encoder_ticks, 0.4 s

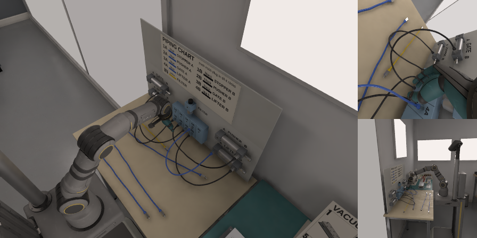R joints 18 26 31 89 -8 45 -66, 554 54 159, 19 -44 -88, 35 87 -36, 21, tips 12 22 105, 18 56 106, 3 56 105. Torso joints 568. Base. Camera 106 -515 1058, 43 49 -75, 76 -65 1
2257,2348,2397,3065,1952,2562,1294,21,12,22,105,18,56,106,3,56,105,568,0,0,2048

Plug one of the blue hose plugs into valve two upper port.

2260,2153,2395,3276,2044,2470,1503,22,13,23,105,18,57,105,3,57,106,568,0,0,2048
